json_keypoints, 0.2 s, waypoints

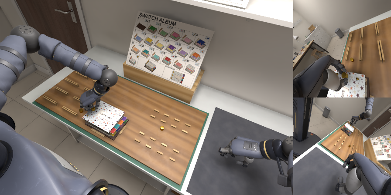R 465 -433 115, 0 0 -100, 0 100 0, 17, tips 17 24 107, 17 69 107, 6 43 74, -10 40 66, -21 39 60. L 405 210 93, 0 0 -100, 62 -78 0, 17, tips 16 -30 124, 24 -61 125, 7 -62 126, -10 -43 56, -22 -42 50. Base. Camera 92 -241 748, 58 29 -76, 48 -87 3
{"right": {"points": [465.1, -433.8, 234.6, 465.0, -452.1, 114.6, 465.0, -414.9, 114.7], "thumb": [16.7, 23.9, 106.6], "index": [17.1, 69.1, 107.4], "middle": [6.4, 43.2, 74.0], "ring": [-9.8, 40.2, 66.1], "little": [-21.5, 39.1, 59.5]}, "left": {"points": [405.5, 210.7, 213.3, 416.5, 195.8, 93.3, 393.6, 224.8, 93.3], "thumb": [15.7, -30.0, 124.3], "index": [24.3, -61.5, 125.2], "middle": [7.4, -62.5, 125.9], "ring": [-10.3, -42.8, 55.5], "little": [-21.9, -41.6, 50.4]}, "base": [0.0, 0.0, 0.000]}

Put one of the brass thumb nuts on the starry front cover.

{"right": {"points": [465.2, -433.9, 234.6, 465.1, -452.3, 114.5, 465.0, -414.9, 114.6], "thumb": [16.6, 23.3, 106.6], "middle": [6.4, 43.4, 73.5], "ring": [-9.8, 40.2, 65.5], "little": [-21.1, 39.2, 58.8]}, "left": {"points": [404.6, 210.8, 212.9, 422.4, 200.3, 92.9, 386.8, 221.2, 92.9], "thumb": [14.9, -27.7, 124.3], "index": [24.4, -63.2, 125.2], "middle": [7.3, -65.5, 126.0], "ring": [-10.6, -42.3, 56.1], "little": [-21.2, -40.8, 51.0]}}
